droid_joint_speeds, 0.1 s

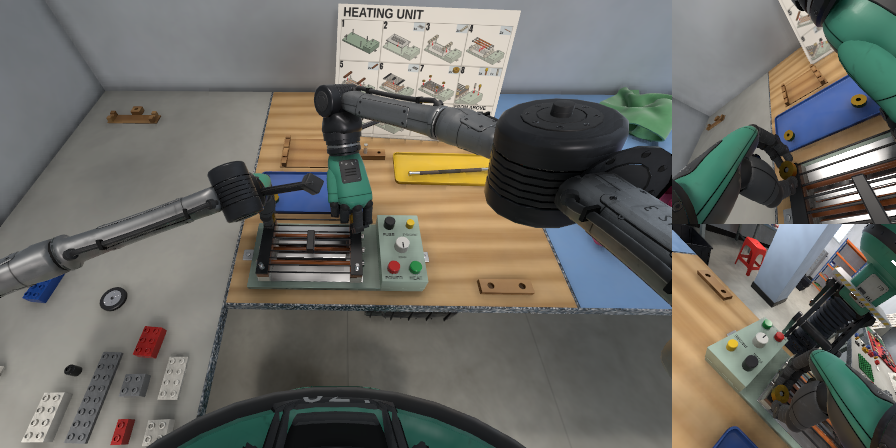R joints 78 1 -99 42 106 -105 -149, 458 -41 868, 0 0 -100, -98 -20 0, 19, tips 15 29 124, 23 63 125, 7 64 125, -10 40 64, -21 39 57. L joints 45 45 -68 115 19 -81 77, 461 135 868, -1 1 -100, -98 -20 0, 19, tips 16 -29 124, 24 -63 125, 6 -62 124, -10 -40 64, -21 -39 57. Torso joints 318. Base. Head 0 52. Camera 99 0 1363, 57 0 -82, 0 -100 0

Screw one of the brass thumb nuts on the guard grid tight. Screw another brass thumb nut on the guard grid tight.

[-0.05, 0.74, 0.21, 0.73, 0.58, 0.87, 1.73, 0.96, 0.004, 0.032, -0.009, -0.003, -0.029, -0.009, -0.004, -0.016, -0.004, 0.000, 0.000, 0.000, 0.000, 0.005, -0.011, 0.26, 0.55, -0.15, -0.10, 1.16, 1.56, -2.13, 0.97, 0.002, -0.019, -0.011, 0.001, 0.013, -0.006, 0.000, 0.000, 0.000, 0.000, 0.000, -0.013, 0.000, 0.000, 0.000, -0.008, 0.000, 0.000, 0.00, 0.00, 0.00]
